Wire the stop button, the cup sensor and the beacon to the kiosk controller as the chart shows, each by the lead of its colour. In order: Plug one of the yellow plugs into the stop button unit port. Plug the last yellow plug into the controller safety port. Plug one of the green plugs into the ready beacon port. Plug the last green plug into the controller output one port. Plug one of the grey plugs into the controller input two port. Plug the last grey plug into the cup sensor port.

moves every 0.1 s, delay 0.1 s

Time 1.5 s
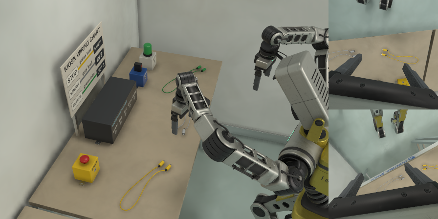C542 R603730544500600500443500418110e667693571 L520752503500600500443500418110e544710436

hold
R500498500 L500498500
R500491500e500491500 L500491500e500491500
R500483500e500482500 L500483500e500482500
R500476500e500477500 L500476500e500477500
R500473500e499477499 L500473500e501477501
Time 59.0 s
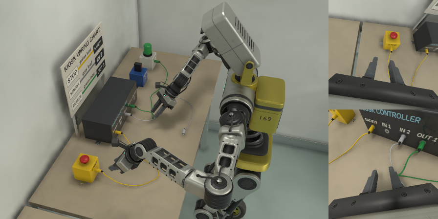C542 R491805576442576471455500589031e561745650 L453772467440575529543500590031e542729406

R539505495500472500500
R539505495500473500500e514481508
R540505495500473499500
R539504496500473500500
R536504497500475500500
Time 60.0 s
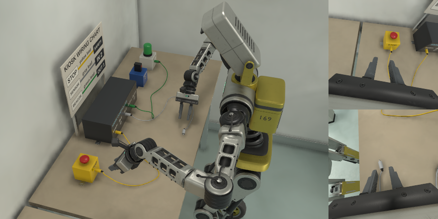C542 R527809572485576437403500523031e575733657 L453772467440575529543500590031e542728406

R500500500
hold
R500501499
R499507492501498501500
R498513485501496500500e475504492
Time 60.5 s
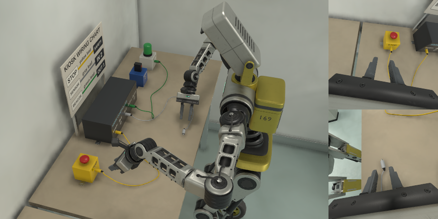C542 R528809571486577437402500521031e575733657 L453772467440574529543500590031e542728406

R498519482500495500500e470508488
R497522483500495500500
R499520487
R499514493
R500509497
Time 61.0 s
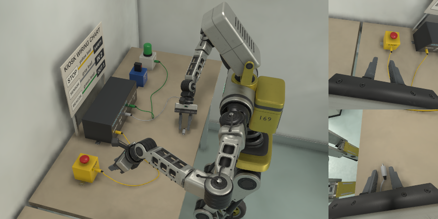C542 R527819563491577437401500514031e561738652 L453772467440575529543500590031e542729406

R500506499
hold
hold
R500500500500499500469
hold
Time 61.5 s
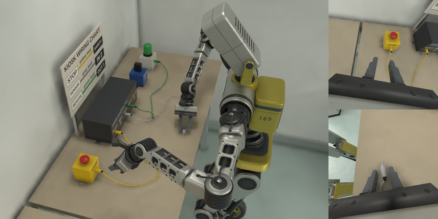C542 R527821562491577437401500514031e560740651 L453772467440575529543500590031e542729406

hold
hold
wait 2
R499487502500502500500
R497474508500506500500
R491470525500515500500
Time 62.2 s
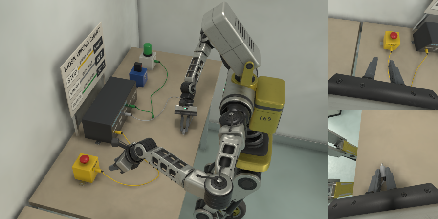C542 R527820563491577437401500514014e561739651 L453772467440575529543500590031e542729406

R485474542500523500500
R481482552500527500500
R480490556500528500500e548493510
R479496559500529500500e542494506
R480498560500529500500
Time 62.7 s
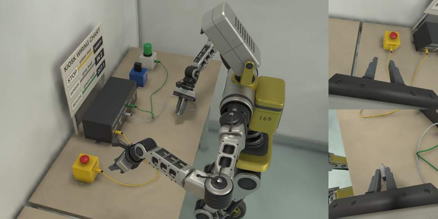C542 R519808584467577446415500552014e584732659 L453772467440574529543500590031e542729406

R480498560500529501500
R480497561500528501500
R481497561500528500500
R481497561501529500500
R482498561501529500500
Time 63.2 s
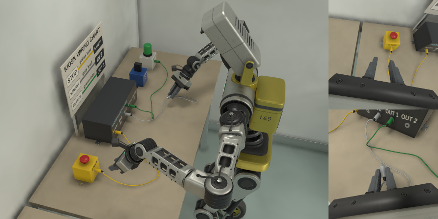C542 R509806617443577469453500588014e599731659 L453772467440575529543500590031e542728406

R482498562500529500500
R480500561500529500500
R477503557500528500500
R473508549500526500500e471500502
R472512538501523500500
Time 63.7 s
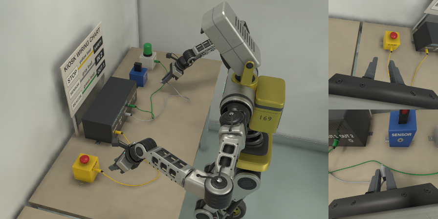C542 R499806649436577502504500600014e598732659 L453772467440574529543500590031e542728406

R474512524501515500500
R480512511500507500500
R489508504
R496503500
hold
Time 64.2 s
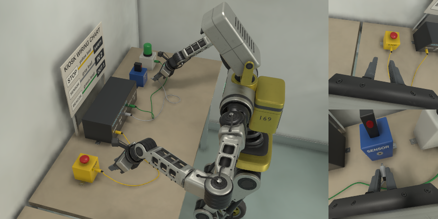C542 R488812661438577517527500596014e584733658 L453772467440575529543500590031e542729406

hold
R493500502
R487500504
R485500503500501499500
R487499503
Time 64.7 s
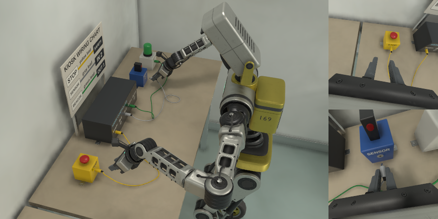C542 R485812662438577517527500596014e581734658 L453772467440575529543500590031e542729406

R489499503
R491500502
R492500502
R492500502
R490500503
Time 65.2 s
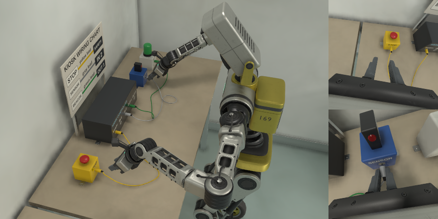C542 R480812663439577518528500596014e576734657 L453772467440574529543500590031e542729406

R489500503
R490500503
R492500502
hold
hold
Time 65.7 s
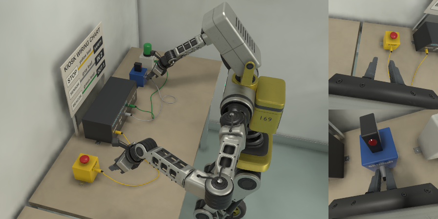C542 R478812664440578518528500596014e573734656 L453772467440574529543500590031e542729406

R498499500
R501499499
R502499499
hold
R501499499500499501500
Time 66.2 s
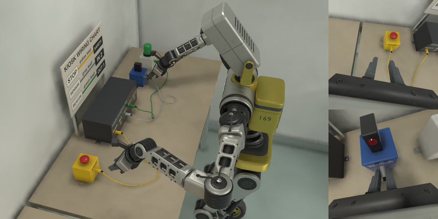C542 R478812664439577518528499596014e574734657 L452772467440575529543500590031e542729406

hold
hold
R502499499500500500517
hold
hold
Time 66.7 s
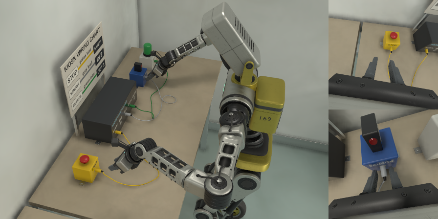C542 R478812663439577518527500596031e575734657 L453772467440575529543500590031e542729406

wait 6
R501501500
hold
hold
hold
R509492497
